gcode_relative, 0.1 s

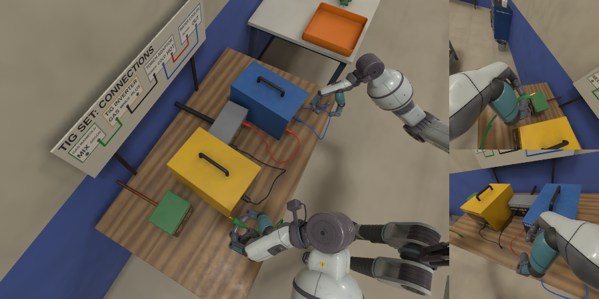R 532 -326 269, -24 61 -76, 97 10 -23, 19, tips 24 31 133, 25 86 135, 9 55 94. L 651 297 498, 69 -24 -68, -11 -97 23, 0, tips 25 -43 134, 27 -71 136, 9 -56 78. Base. Camera 648 390 1211, 19 -35 -92, -88 -48 0

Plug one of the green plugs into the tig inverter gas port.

T2 G91 G1 X0.0 Y-0.2 Z-22.6 A-0.5 B0.8 C-0.2 S0.0
